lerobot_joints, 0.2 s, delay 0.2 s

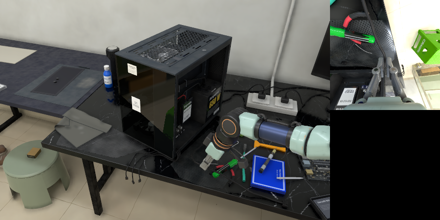R joints -91 -30 106 4 -57 -11, -18 215 83, -6 32 -95, -98 -19 0, 5. Torso joints 477. Base. Camera -587 -169 789, 57 59 -58, 73 -69 1
{"j1.pos": -91.3, "j2.pos": -29.9, "j3.pos": 105.7, "j4.pos": 3.9, "j5.pos": -57.1, "j6.pos": -11.4, "grip.pos": 5, "t1.pos": 477.1, "forward.pos": 0.0, "left.pos": 0.0, "turn_left.pos": 0.0}

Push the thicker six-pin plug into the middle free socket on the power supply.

{"j1.pos": -93.8, "j2.pos": -32.6, "j3.pos": 122.6, "j4.pos": 1.7, "j5.pos": -68.7, "j6.pos": -4.7, "grip.pos": 0, "t1.pos": 477.1, "forward.pos": 0.0, "left.pos": 0.0, "turn_left.pos": 0.0}
